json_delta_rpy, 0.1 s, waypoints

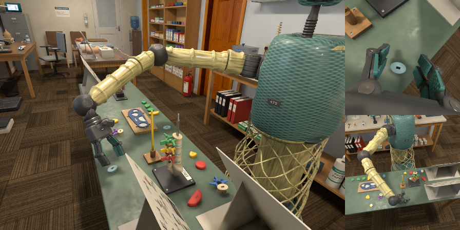R 883 -274 812, -18 53 -83, 95 32 0, 65. Base. Camera 1103 365 1316, -57 -70 -44, -78 62 3

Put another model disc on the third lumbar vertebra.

{"arm": {"position": {"x": -1.1, "y": 1.6, "z": -34.4}, "rotation": {"roll": 0.0, "pitch": 0.1, "yaw": 0.0}}, "base": {"forward": -0.1, "left": 0.0, "turn_left": 0.0}}
